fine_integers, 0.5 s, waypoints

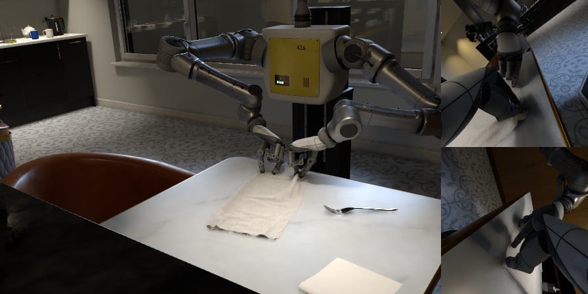R 470 108 15, 60 16 -78, -19 98 5, 12, tips 15 30 134, 16 69 136, 7 47 80, -11 44 72. L 453 206 20, 7 -21 -98, -25 94 -22, 0, tips 17 -39 135, 19 -53 135, 7 -48 68, -11 -46 60. Camera 1631 878 588, -72 -61 -33, -62 78 -6
47031,10846,1520,-2194,24647,1454,1168,1523,3029,13408,1635,6948,13559,704,4684,8017,-1069,4353,7162,45292,20631,1982,-3980,30514,-3360,0,1657,-3883,13460,1852,-5349,13511,669,-4848,6811,-1079,-4624,6029

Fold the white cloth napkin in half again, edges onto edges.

46806,11470,774,-2176,24730,1540,0,1594,3585,13463,1734,5903,13571,691,4691,7991,-1072,4339,7102,45303,20601,1746,-3974,30524,-3398,96,1952,-6560,12379,2360,-2784,12254,669,-4850,6801,-1077,-4628,6020
